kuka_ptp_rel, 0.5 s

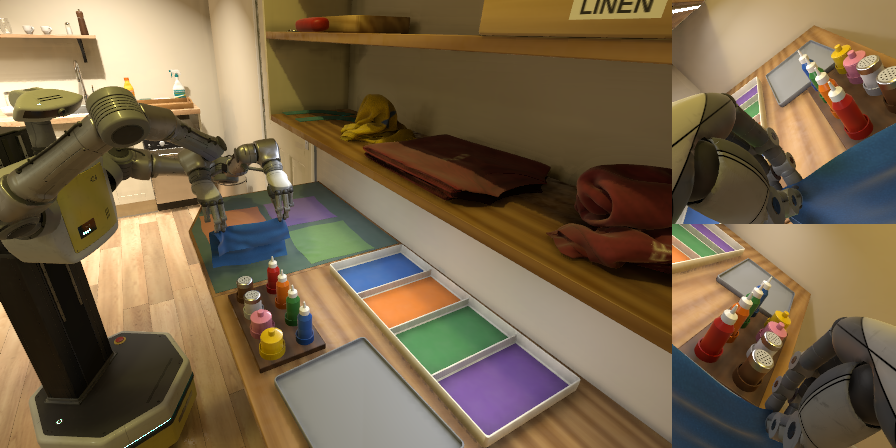R joints 128 26 -108 97 -82 97 -38, 528 -26 169, 11 -17 -98, 51 -83 21, 0, tips 18 47 132, 25 61 134, 6 58 134, -11 47 60. L joints 63 44 -36 103 77 -69 4, 700 74 165, 10 -18 -98, -51 84 -21, 0, tips 18 -47 132, 25 -61 135, 6 -57 134, -11 -47 60. Torso joints 579. Base. Camera 902 -1002 699, -2 89 -46, 100 3 2

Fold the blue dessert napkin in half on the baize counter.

R: PTP_REL {A1 -0.74, A2 3.24, A3 -1.24, A4 1.16, A5 -2.14, A6 -0.90, A7 -1.81}
L: PTP_REL {A1 2.40, A2 -3.41, A3 -1.70, A4 -3.70, A5 -1.60, A6 0.40, A7 0.20}
